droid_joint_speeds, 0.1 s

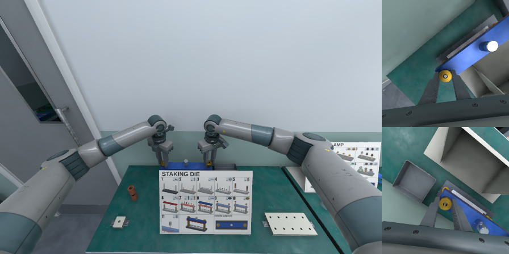R joints 79 25 -85 89 -101 89 -142, 652 -106 982, 1 0 -100, -44 90 -1, 33. L joints 70 28 -71 89 71 -98 -153, 658 151 977, 1 0 -100, -50 -87 -1, 33. Torso joints 810. Base. Camera 146 0 1555, 84 -1 -55, -1 -100 0

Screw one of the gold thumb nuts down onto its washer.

[0.00, 0.00, 0.00, 0.00, 0.00, 0.00, 0.00, 0.78, 0.00, 0.00, 0.00, 0.00, 0.00, 0.00, 0.00, 0.77, 0.000, 0.000, 0.000, 0.00]
